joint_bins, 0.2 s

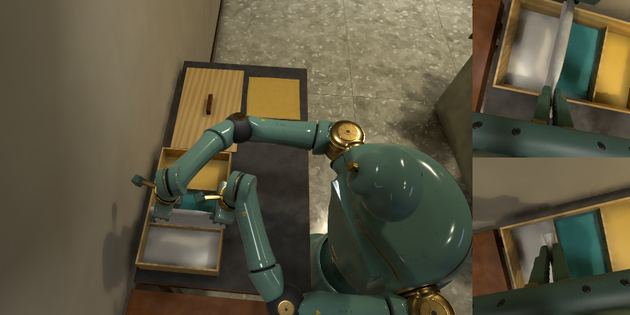R joints 103 27 -71 74 110 -123 103, 674 -201 976, 30 -10 -95, -32 -95 0, 7. L joints 98 -14 -68 77 103 -127 108, 522 -151 976, 36 -12 -93, -32 -95 0, 6. Torso joints 211. Base. Camera 547 243 1958, -12 -50 -86, -97 23 0

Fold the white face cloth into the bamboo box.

128 128 128 128 128 128 128 15 128 128 128 129 128 128 128 17 128 135 130 128
